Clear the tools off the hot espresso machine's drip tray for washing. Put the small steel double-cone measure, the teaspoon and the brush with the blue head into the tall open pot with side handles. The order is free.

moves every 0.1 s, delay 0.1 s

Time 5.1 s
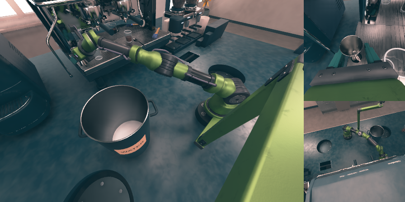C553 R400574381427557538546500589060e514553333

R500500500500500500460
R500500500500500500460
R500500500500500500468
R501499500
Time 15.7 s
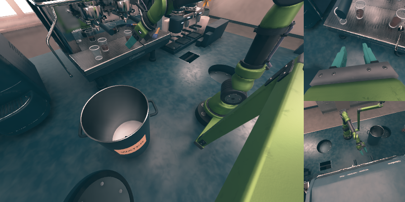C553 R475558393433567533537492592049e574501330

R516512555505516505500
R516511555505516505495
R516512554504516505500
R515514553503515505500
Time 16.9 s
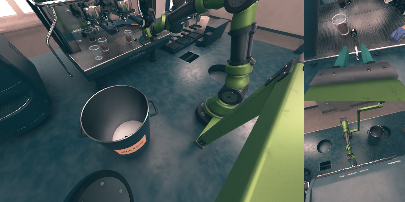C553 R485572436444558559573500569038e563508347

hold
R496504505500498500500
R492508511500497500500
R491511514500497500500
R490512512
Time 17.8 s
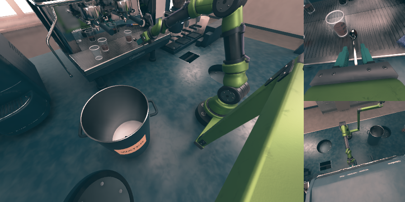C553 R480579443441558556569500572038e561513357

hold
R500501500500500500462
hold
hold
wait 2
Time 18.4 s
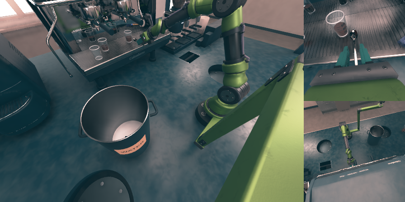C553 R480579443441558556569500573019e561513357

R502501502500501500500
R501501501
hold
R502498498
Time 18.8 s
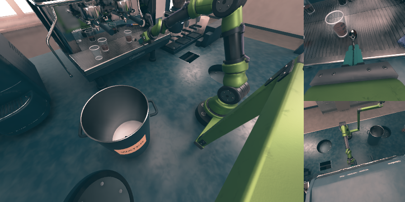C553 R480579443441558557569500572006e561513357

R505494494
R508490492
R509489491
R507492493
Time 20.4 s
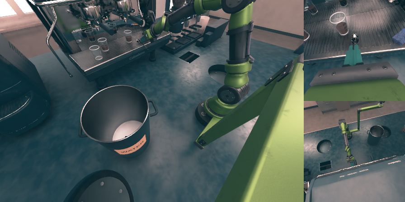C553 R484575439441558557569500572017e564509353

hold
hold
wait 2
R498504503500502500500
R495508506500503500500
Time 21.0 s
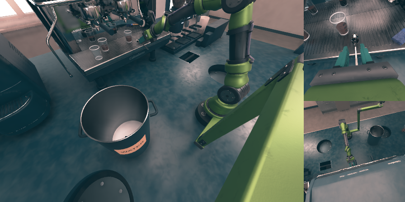C553 R484575439441558557570500572036e563510353

R494510506
R496509505500501500500
R498506503
R499502501
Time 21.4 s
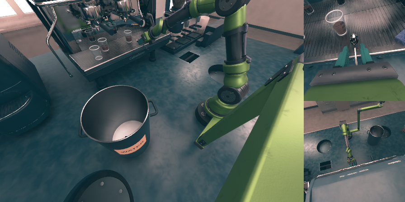C553 R482579442443558558571500570036e560512355

hold
R500501500500500500464
hold
hold
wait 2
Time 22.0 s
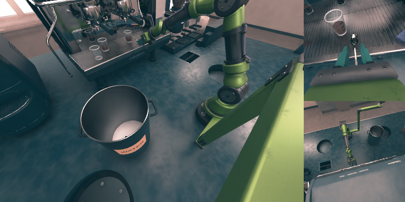C553 R482579442443558559572500570029e560512355

hold
hold
hold
R501497499
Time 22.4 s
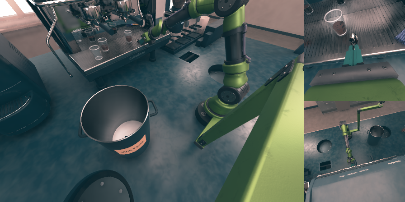C553 R482579442443558558572500570004e561512355

R504492496
R505487494
R506485493
R505488495
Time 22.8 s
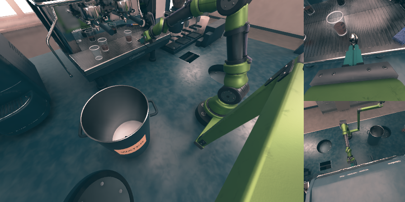C553 R484575440443558558571500570004e562509351

hold
hold
hold
R498498491500500501500
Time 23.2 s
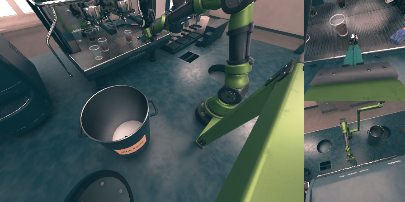C553 R485573439443558558572500570004e563509350

R496495481501499502500
R493491468501496504500
R492488458501493504500
R491484452500490501500
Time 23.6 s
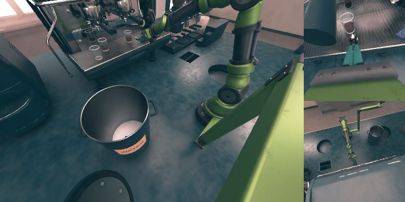C553 R482570426437554556568502574004e569505345

R489482449500488499500
R488479448499485496500e514491476
R489478449498484493500e513493478
R490477449498483491500
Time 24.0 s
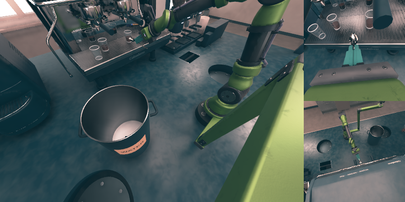C553 R478561405430558542551500586004e575501335

R491478449498483491500
R492479449499484491500
R493480448499484490500
R495481447499485488500
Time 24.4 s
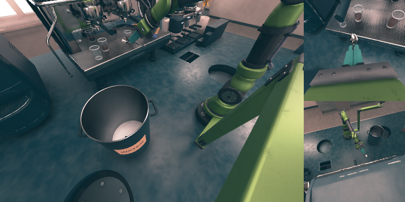C553 R474552382431569524529496596004e579500328

R498483446500486487500
R499485446501486487500
R501487446501487487500
R502488446501488486500
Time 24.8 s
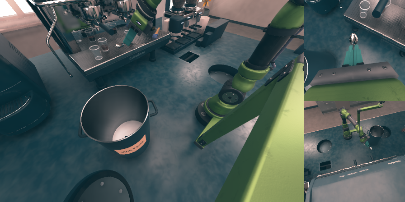C553 R474545359442581512508491599004e580500325

R503489446502488485500
R503490446502488485500
R504490446501488485500
R505491445500489485500
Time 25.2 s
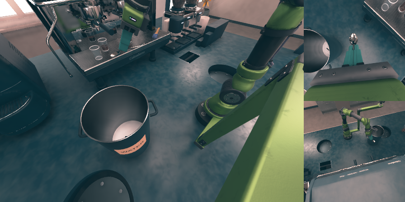C553 R476541336460591506488489599004e575500326

R505493445500489485500
R506495445499489485500
R506497444498490485500
R507500444498491485500
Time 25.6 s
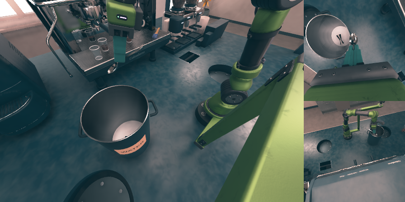C553 R478538313480598500471494595004e563503326

R507505446497491486500
R506518453497492488500
R505532463498494490500
R503543478499496493500
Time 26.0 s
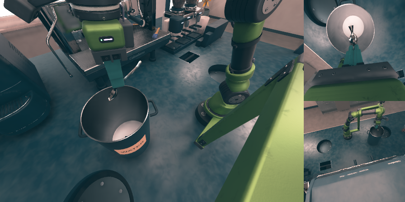C553 R481545293498600496460503591004e552508322

R501549491
R500549498
R500544500
R500532500e499501506
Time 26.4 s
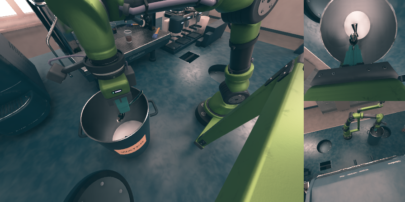C553 R481566290501600496458505591004e552508323

R500520500
R500510501
R500504501
hold
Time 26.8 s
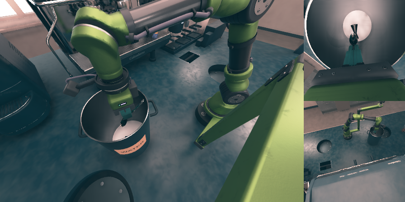C553 R481571290501600495458505591004e551508325

R500500500
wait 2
R500508500
R500518500
R500531500
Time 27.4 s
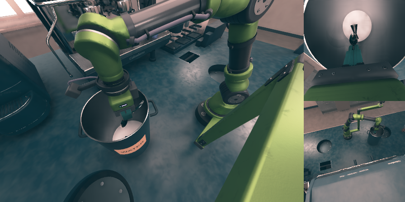C553 R481575290501600495458505591004e551508325

R500541500
R500548500
R500550500
R500550500
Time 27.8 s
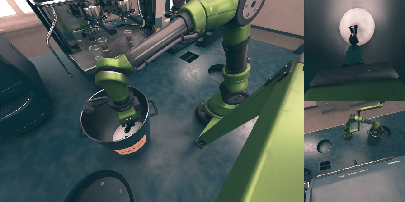C553 R481595290501600495458505591004e546511325

R500547500e482512504
R500538500
R500528500
R501520500e494504495
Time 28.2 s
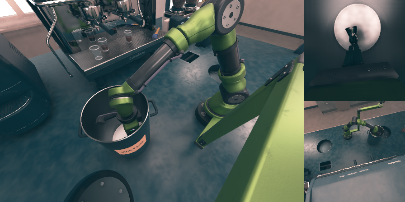C553 R481611290501600495458505591004e539516326

R500514500500500500525e497502493
R500507500
hold
hold
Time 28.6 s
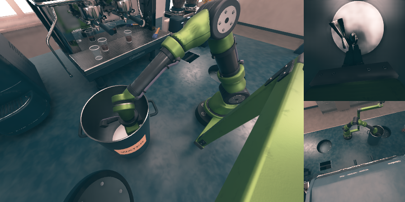C553 R481615290501600495459505591004e538517324

hold
hold
hold
hold
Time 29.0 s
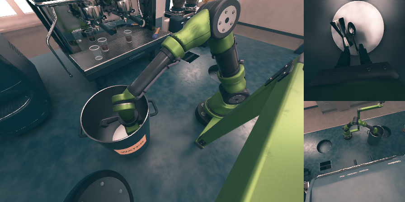C553 R481615290501600495458505591029e538517324

hold
hold
hold
hold
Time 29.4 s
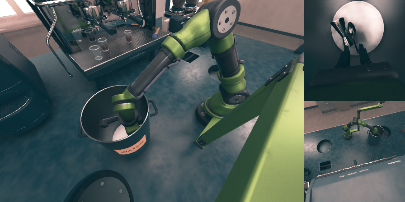C553 R481615290501600495458505591029e538517324

hold
hold
R500491500
R500480500
R499466500
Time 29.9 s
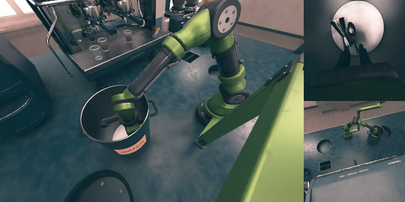C553 R481612290501600495458505591029e540515324

R499455500
R500448500
R500446500
R500445500
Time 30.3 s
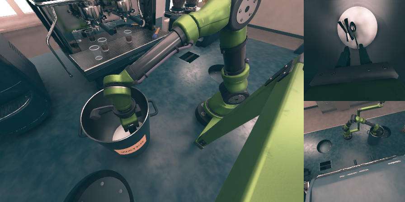C553 R481593290501600495458505591029e548510324

R500445501
R500446506502500500500
R500447512504500500500
R501451523508499499500
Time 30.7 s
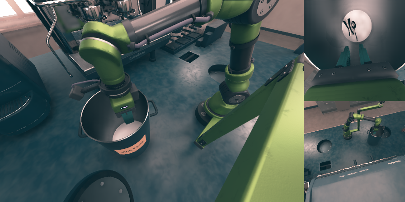C553 R481569292500600497458503591029e553507322

R501457535512499499500
R501465545516499499500
R501471552518499498500
R501475556519499498500
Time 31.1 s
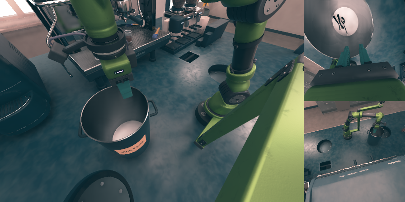C553 R481552308501599515457487589029e554507322

R501478558520498498500
R502479558520498498500
R503479558520498499500
R504480559519496499500
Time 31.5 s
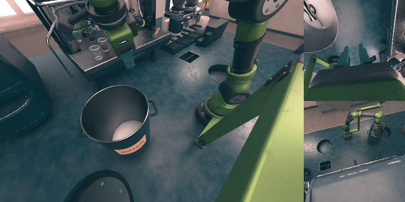C553 R482542332503591542455464581029e556506322

R505482559518495498500
R506484559517494498500
R508487558515493498500
R510490557513492498500
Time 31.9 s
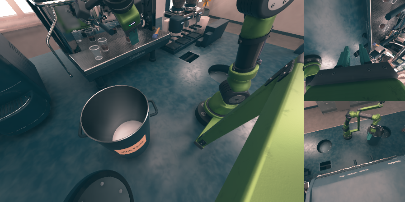C553 R485534357500577564448446566029e562504325

R511493557512490498500
R512495556510489497500
R513498555509489497500
R515502555507489496500
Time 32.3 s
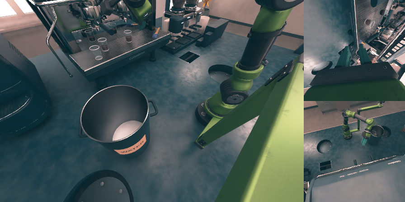C553 R489532381493566575437439548029e571501327

R515505554506490495500
R516508553505492493500
R517511552504493492504
R517514551502495491500
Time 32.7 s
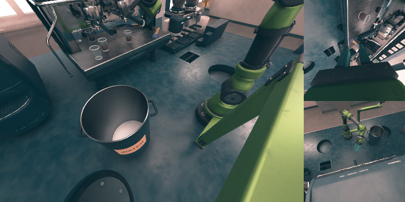C553 R496534404488560579426442534029e574501329

R518517551501497490507
R519521550500500489500
R519524548499502488509
R519526547498504486500e480511529
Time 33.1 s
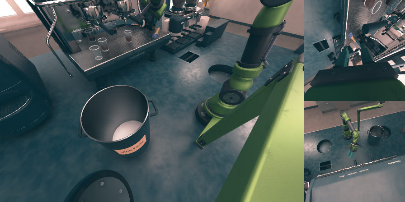C553 R504542426496561579417454531039e568503336

R520527547497504485503
R520528546497505486500
R519527545498505486503
R517527546498504486500
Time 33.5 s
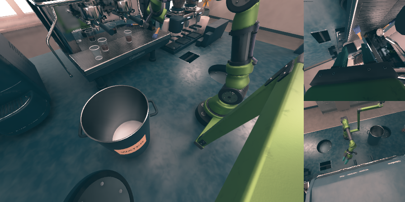C553 R512554446514564576412473539045e559510350

R512526547497501486500
R504525547497496488500
R496523546498492491500
R488520542498488494500
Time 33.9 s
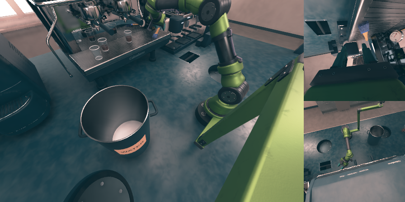C553 R516565466525563573408493538045e550524366

R483516537498486495500
R485511527498489497500
R489507517499492499500
R493502509500495500500
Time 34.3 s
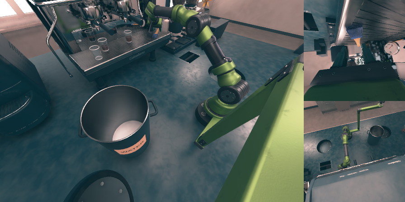C553 R511572480518564574403500523045e548537376

R496500504
hold
hold
hold
